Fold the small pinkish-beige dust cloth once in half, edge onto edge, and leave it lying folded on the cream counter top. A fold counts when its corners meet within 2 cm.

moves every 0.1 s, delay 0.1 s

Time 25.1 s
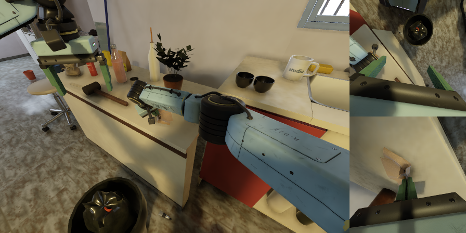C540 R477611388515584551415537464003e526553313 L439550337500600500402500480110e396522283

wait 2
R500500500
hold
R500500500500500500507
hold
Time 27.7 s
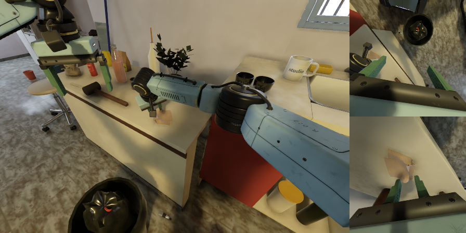C540 R478601384500590543409518464036e541550319 L439550337500600500402500480110e396522282

R508494497495503509500
R509494498496502508500
R509495499496501506500
R508497500497500504500
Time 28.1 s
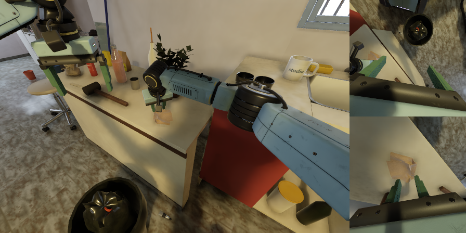C540 R481599383491592537406504466036e547551320 L439550337500600500402500480110e395522282

R507498501499500502500
R506499501
R504499500
R502500500
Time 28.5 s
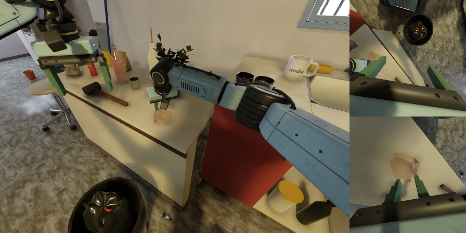C540 R484597383487593535406500466036e552551320 L439550337500600500402500480110e395522282

hold
hold
R501501500500500500504
R502502499500499500503
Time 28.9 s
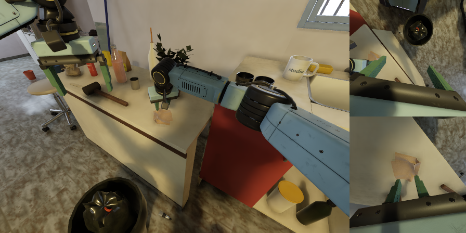C540 R485597383487593535406500466036e552551320 L439550337500600500402500480110e396522282

R504505498500498501500
R506507498501497501500
R507508498501496500500
R507509498501495500500e513504499
